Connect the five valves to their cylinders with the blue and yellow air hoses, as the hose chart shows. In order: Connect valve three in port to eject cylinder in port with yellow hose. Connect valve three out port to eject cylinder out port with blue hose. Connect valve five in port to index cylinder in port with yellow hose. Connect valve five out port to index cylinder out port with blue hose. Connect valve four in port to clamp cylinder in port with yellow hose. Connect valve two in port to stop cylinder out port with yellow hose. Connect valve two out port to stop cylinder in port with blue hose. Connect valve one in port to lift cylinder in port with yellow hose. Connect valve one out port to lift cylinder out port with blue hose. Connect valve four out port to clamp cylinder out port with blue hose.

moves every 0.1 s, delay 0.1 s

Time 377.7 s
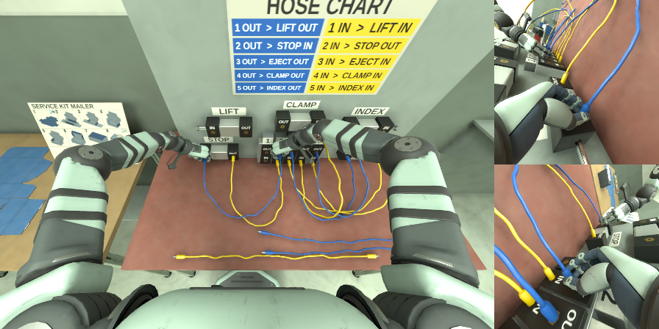C554 R539650376512593535401512502007t515528604i524548605m505548605r491536547e584568307 L454659376500596528400501498007t513471605i514451605m503451606r491464546e417573307 E500554

Rt500528487m500490495 Li503514495m501517491
Lt501470485i502515494m503518489
Li498516493m502517491
R500499502t499521491i495489495m499492496 Lt499477490i498513495m499512494
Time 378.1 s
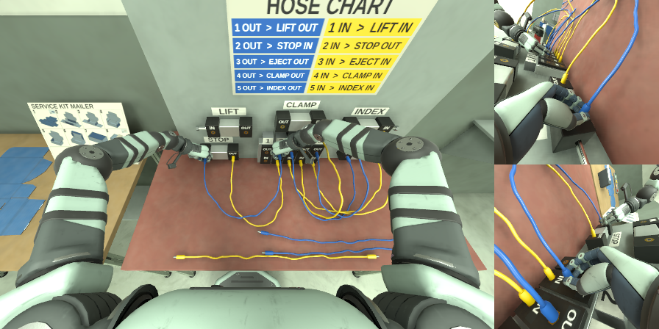C554 R539650376512593535401512502007t515528604i524548605m506548605r491536547e584568306 L454659376500596528400501498007t514471605i519451605m506452605r491464546e417573307 E500554

R500499500t499508498i498496499m499497499 L499500500t499492498i499504499m499504499
R500499499t500499500i500501500m499500500 L498500498t500501500i500499500m499500500
R500499498m500501500e502504499 L498500497501500500500m500499500
R500500497i500501500 L498500496503501501500i500499500
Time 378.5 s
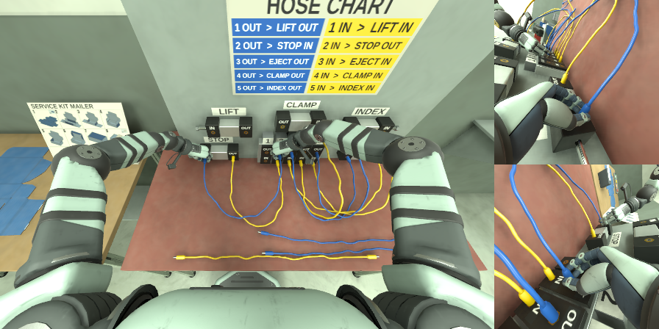C554 R539650375512593535401512502011t515526605i524550606m505549606r491536547e584568306 L454659375500596529400501498011t514473605i519449606m504450606r491464546e416572306 E500554

R500501495t500500499i500501500m500501500 L499500494504502501500t500500499i500499500m500500499e493503497
R500501494t500498500i501503500m500503500 L499500493504502500500t500503500i500497500m500498500e493502495
R500501494t500495500i500506500m500506500r500499502 L499500494503502500500t500505499i500495499m500495499r500501503e497501497
Rt499496500i498504500r500499504 L500499496503502500500t499504500i501496500m501495499r500501504
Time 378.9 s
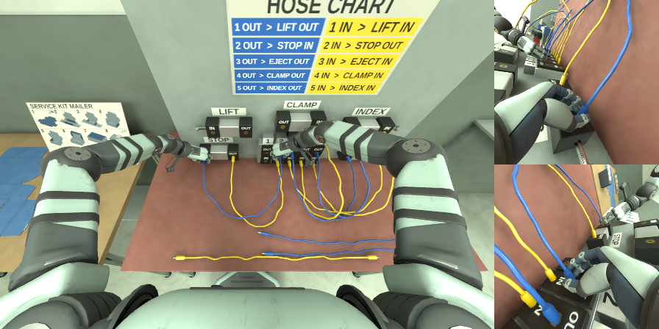C554 R539651373512593535401512502015t515525605i524552606m506552605r491536547e586568304 L453659373500594534400500501015t514474605i519447606m504447606r491464546e413572304 E500554

Rt498499500m500502500r500500505 Lt499502500i501499500m501497499r500500505
Ri497500500r501499505 Lt499500500m501500500r501501505
Rr501499504 Lr501501504
Rr500499503 Lr500501503
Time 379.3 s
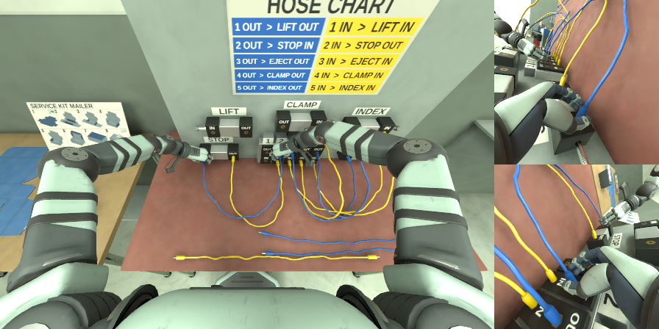C554 R539651373512593535401512502020t513523605i521555606m506555605r492534553e587568304 L453659373501593536400500502020t513477604i520445606m505444605r492466553e412572303 E500554

Rt500502500i499497500m500498500 Lt500498500i500502500m500501500r500500502
R501499498t500505500i499494500m500495500r500500501 L501500498499500500500t500496500i500506500m500504500
R502500498499501501500t500505500i500494500m500495500 Lt500496500m500505500r500500501
Rt500505500i500493500m500494500 L501500498t500496500i500506500m500505500
